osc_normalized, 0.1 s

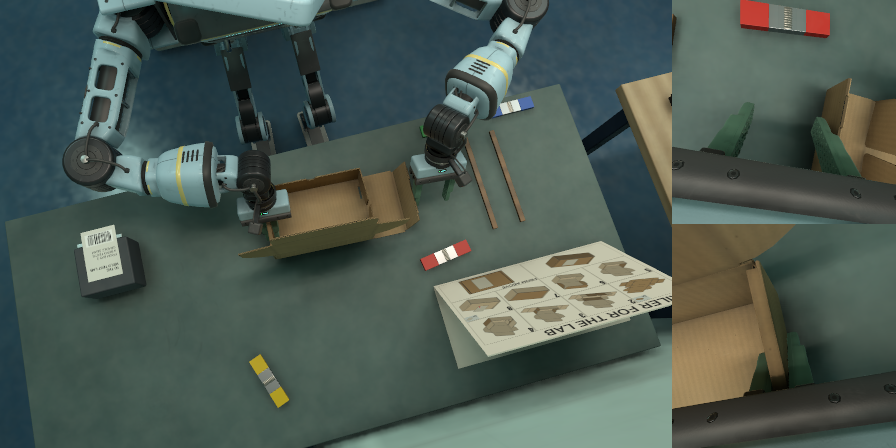R 554 -106 823, 44 -3 -90, -7 -100 0, 9. L 572 273 858, 46 -12 -88, -5 -99 10, 63. Base. Camera 805 -29 1986, -20 6 -98, 26 97 1

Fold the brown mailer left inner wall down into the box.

[0.000, 0.000, 0.000, 0.000, 0.000, 0.000, 1.00, -0.004, -0.044, 0.037, -0.026, 0.006, 0.001, -0.31, 0.000, 0.000, 0.000]
